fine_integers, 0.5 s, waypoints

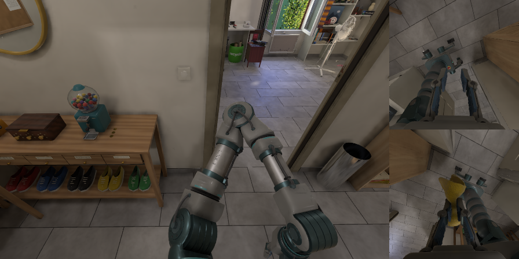R 285 -185 1021, 0 1 -100, -91 -42 -1, 10. L 282 201 988, 0 0 -100, 90 -43 0, 30. Base. Head 90 42. Camera 53 84 1582, 0 74 -67, 100 0 0
28495,-18481,102054,-26456,16809,25,981,28213,20112,98798,-26507,-16809,31,3032,0,0,0,15716,7313

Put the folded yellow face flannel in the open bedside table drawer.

28457,-18479,102083,-26485,16764,27,534,28177,20118,98810,-26503,-16807,10,3031,-202,11492,-14,15715,7314
